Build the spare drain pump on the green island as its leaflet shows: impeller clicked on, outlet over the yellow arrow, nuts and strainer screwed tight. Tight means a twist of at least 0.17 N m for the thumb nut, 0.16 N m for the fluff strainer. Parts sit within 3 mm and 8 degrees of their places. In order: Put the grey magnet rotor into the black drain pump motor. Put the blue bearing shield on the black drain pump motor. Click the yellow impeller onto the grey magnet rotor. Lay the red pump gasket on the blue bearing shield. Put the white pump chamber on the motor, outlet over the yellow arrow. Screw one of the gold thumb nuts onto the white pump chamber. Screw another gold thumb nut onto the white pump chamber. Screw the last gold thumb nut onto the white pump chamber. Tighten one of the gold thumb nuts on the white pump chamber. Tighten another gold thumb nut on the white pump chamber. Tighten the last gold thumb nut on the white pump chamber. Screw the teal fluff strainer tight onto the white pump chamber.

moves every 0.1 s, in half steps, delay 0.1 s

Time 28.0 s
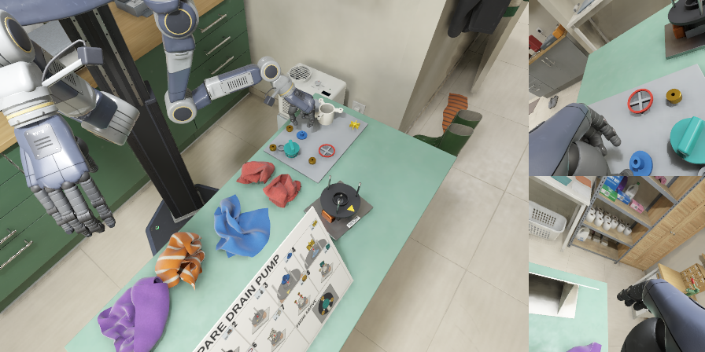C555 R426610321500600500543500410096t515488623i521606624m504606625r487607622l472604602e409626378 L518724459501600500404500529019t515477624i515430625m507456574r490460566l479461559e420685450

L498514501
L498524501
L498532501e502498493
L498534501500502500500
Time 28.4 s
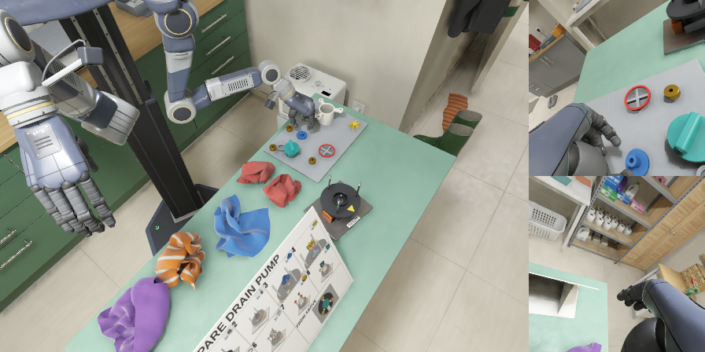C555 R426610321500600500543500410096t515488623i521606624m504606625r487607622l472604602e409626378 L518728459500600500404500529019t515477624i515430625m507456574r490460566l479461559e420685450

L496530501
L496522501500500500500
L499514503
hold
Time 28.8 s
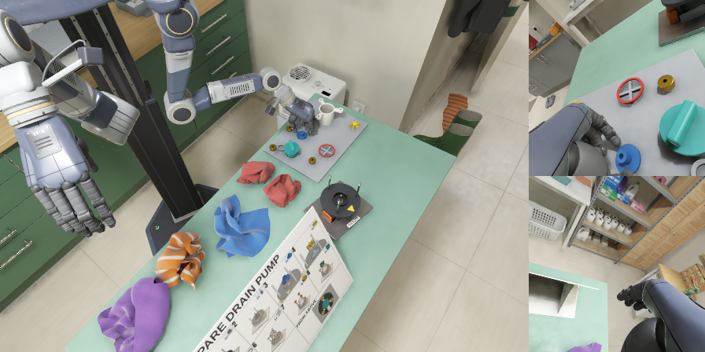C555 R426610321500600500543500410096t515488623i521606624m504606625r487607622l472604602e409626378 L518735459500600500404500529019t515477624i515430625m507456574r490460566l479461559e420685449

hold
Lt500497500i500504500
Lt500496500i500505500
hold
Lt500497500i500505500
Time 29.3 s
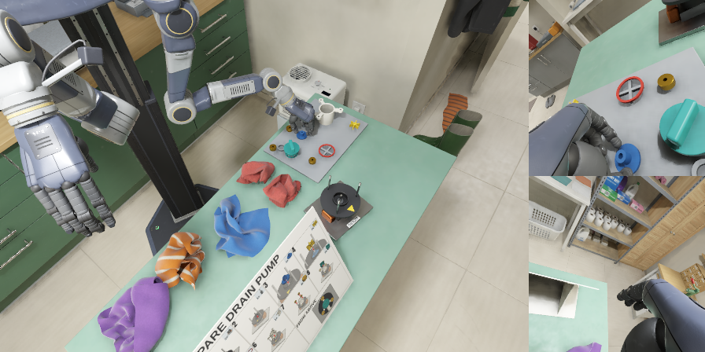C555 R426610321500600500543500410096t515488623i521606624m504606625r487607622l472604602e409626378 L519735459500600500404500529014t515474624i515433625m507456574r490460566l479461559e420685449

Lt500497500i500505500
Li500505500
Lt500497500i501505500
Lt500497500i501505500
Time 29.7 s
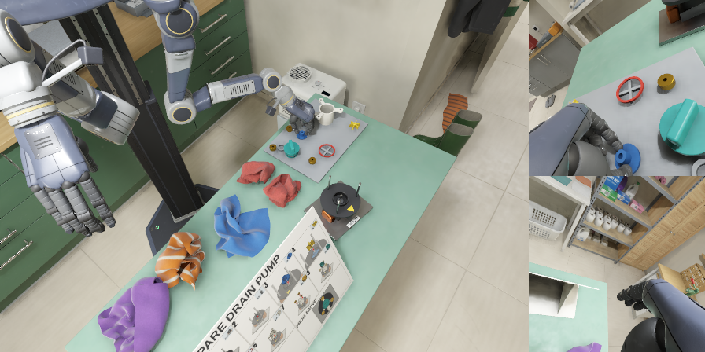C555 R426610321500600500543500410096t515488623i521606624m504606625r487607622l472604602e409626378 L519735459500600500404500529009t515471624i515439626m507456574r490460566l479461559e420685449

Lt500497500i501505500
Lt500497500i500505500
Lt500499500i500503499
Lt501494498i501506497m500500498r500500498l500500498
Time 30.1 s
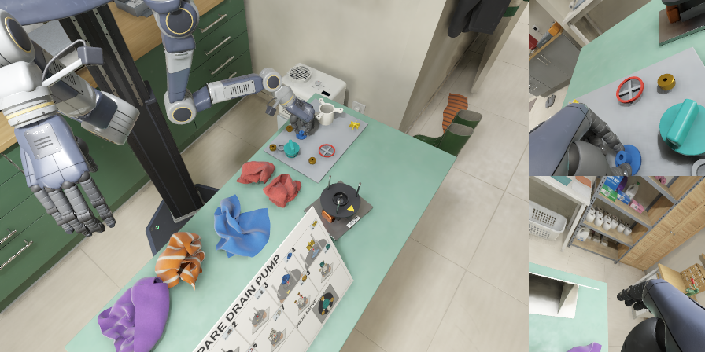C555 R426610321500600500543500410096t515488623i521606624m504606625r487607622l472604602e409626378 L519735459500600500404500529005t515470624i516442626m507456574r490460566l479461559e420685449

L496500501i501506497m500500497r500500497l501500497
Lt500491498i501507498
Lm500500497r500500497l501499497
Lm500500497r500500497
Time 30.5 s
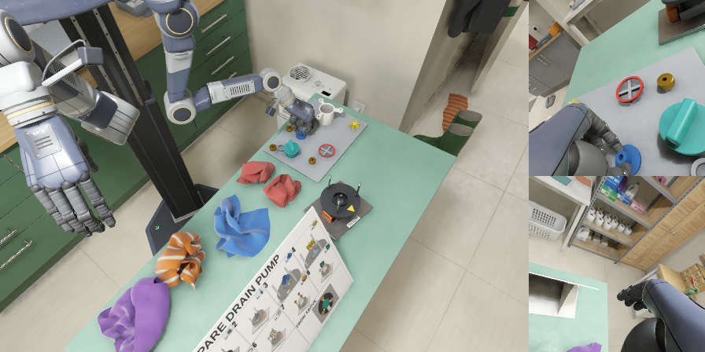C555 R426610321500600500543500410096t515488623i521606624m504606625r487607622l472604602e409626378 L518735459500600500404500529004t515469624i516443625m507456572r490460563l479461557e420685449

Lt500493499i501508498m500500497l500500498
L497496499t501493498m500500497r500500497l500500498
L499486496
L499474490m500500497r500499498l500499498
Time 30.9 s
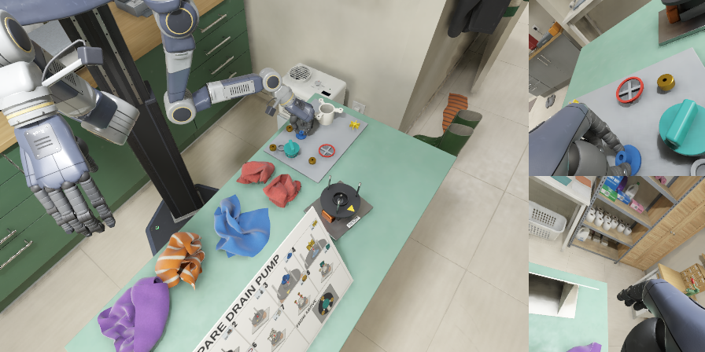C555 R426610321500600500543500410096t515488623i521606624m504606625r487607622l472604602e409626378 L518734459500600500404500529004t515469624i516443626m507456568r490460560l479460554e420685449

L499452473
L499436456
L502428438500498500500m500499498r500499499
L508428425
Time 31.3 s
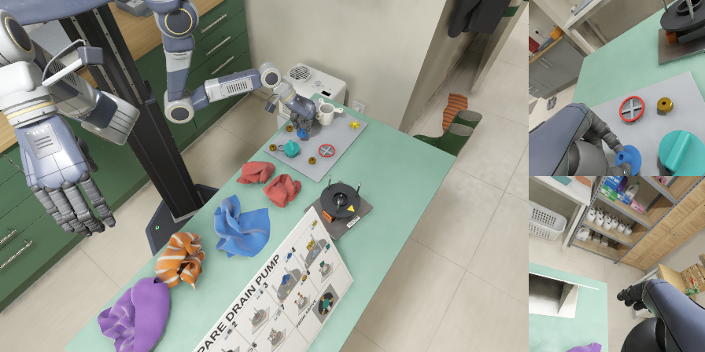C555 R426610321500600500543500410096t515488623i521606624m504606625r487607622l472604602e409626378 L519723451500600500404500529004t515469624i516443626m507456566r490459559l479459553e419684450

L513434417
L517440414
L520442412
L522446412
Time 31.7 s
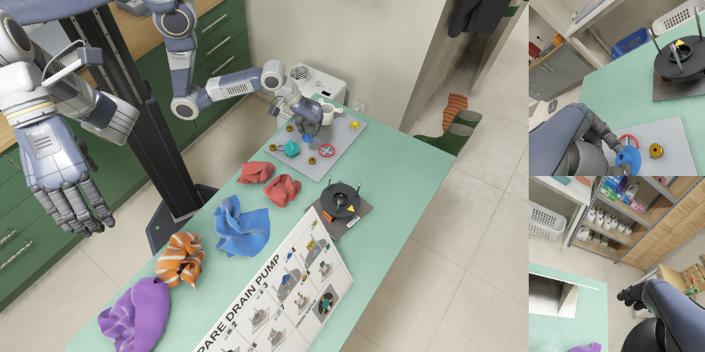C555 R426610321500600500543500410096t515488623i521606624m504606625r487607622l472604602e409626378 L522709432500600501404500528004t515469624i516443626m507455564r490459558l479459552e425686454

L525452409498498501500
L528456405
L531460407e606486499
L533464406e606478488
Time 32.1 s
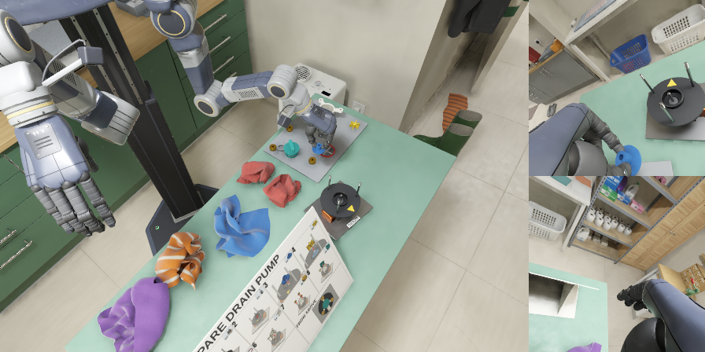C555 R426610321500600500543500410096t515488623i521606624m504606625r487607622l472604602e409626378 L529698411500600500404500527004t515469624i516443626m507455564r490459558l479459552e445686457

L535474407500498500500e599472474
L537484405e587468465
L536500414
L530514428
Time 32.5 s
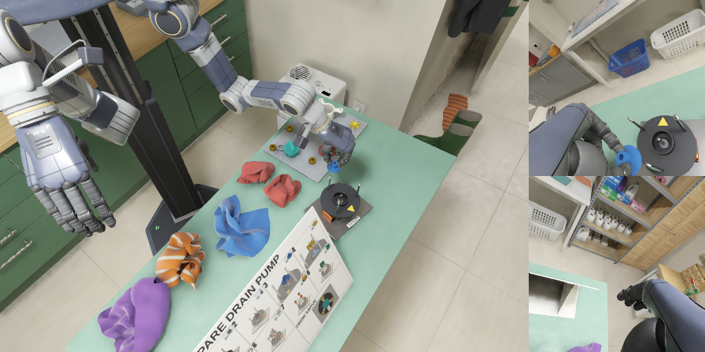C555 R426610321500600500543500410096t515488623i521606624m504606625r487607622l472604602e409626378 L538694390499600501404499526004t515469624i516443626m507455564r490459558l479459552e467680452

L520520453
L510520475
L504512492
L498502501
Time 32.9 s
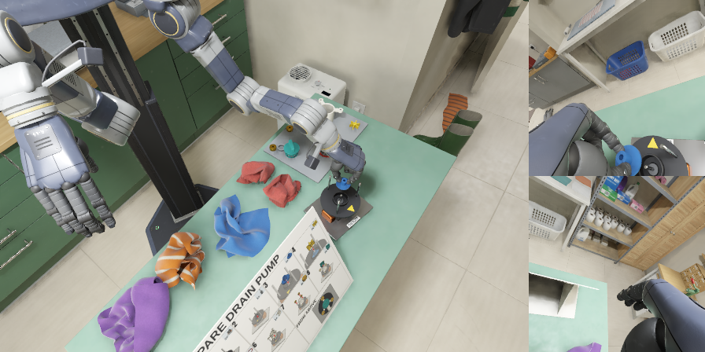C555 R426610321500600500543500410096t515488623i521606624m504606625r487607622l472604602e409626378 L542699380499600501404499526004t515469624i516443626m507455564r490459558l479459552e473676446

hold
L496498501499500498500
hold
hold
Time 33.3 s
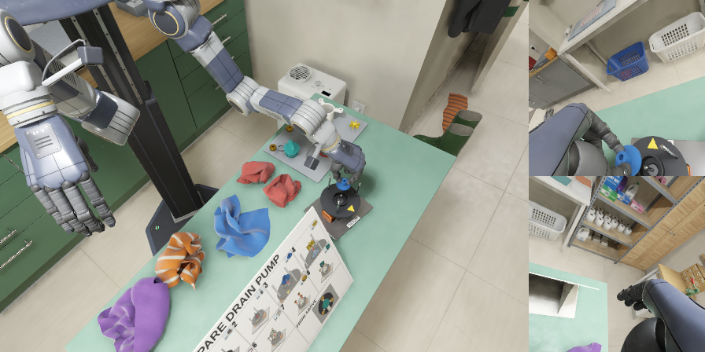C555 R426610321500600500543500410096t515488623i521606624m504606625r487607622l472604602e409626378 L542699380500600500404500526004t515469624i516443626m507455564r490459558l479459552e473677446

L497502503
L497508503
L499518503497498499500
L499528503
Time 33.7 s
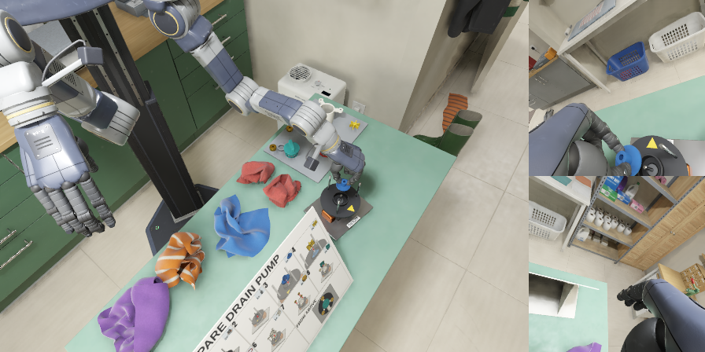C555 R426610321500600500543500410096t515488623i521606624m504606625r487607622l472604602e409626378 L542700380500600500404500526004t515469624i516443626m507455564r490459558l479459552e472677447

L497540503497500499500
L497548503
L496548501
L496542501
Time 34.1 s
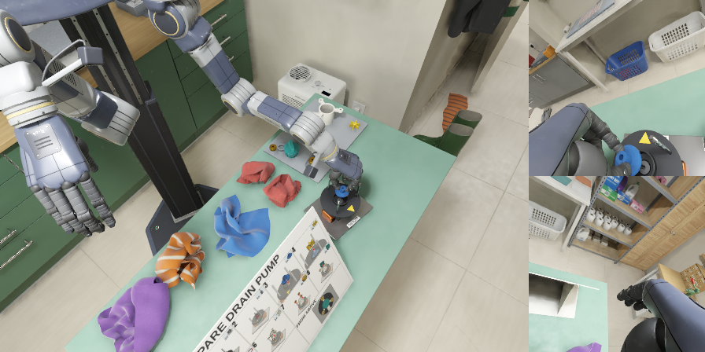C555 R426610321500600500543500410096t515488623i521606624m504606625r487607622l472604602e409626378 L543710381501600498403501526004t515469624i516443626m507455564r490459558l479459552e469679448

L496534501
L498526501499500498500
L498524501
L496520501
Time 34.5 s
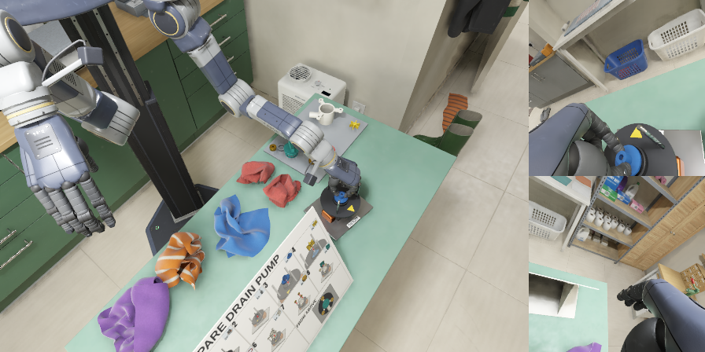C555 R426610321500600500543500410096t515488623i521606624m504606625r487607622l472604602e409626378 L543718381501600498403502526004t515469624i516443626m507455564r490459558l479459552e466680449

L496512501
L496506501
L498502501
hold
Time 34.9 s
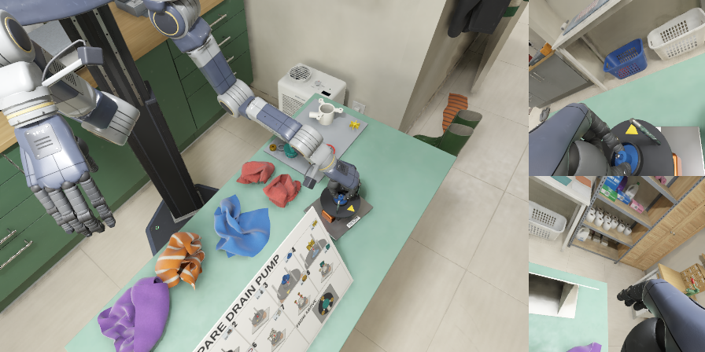C555 R426610321500600500543500410096t515488623i521606624m504606625r487607622l472604602e409626378 L542721381501600498403502526004t515468624i516443626m507455564r490459558l479459552e465681449

hold
Lt500495499i501506498r500499499
Lt500498500i500502500r500499500
Lt500501500i500499500r500501500
Lt500502500i500498500r500501500
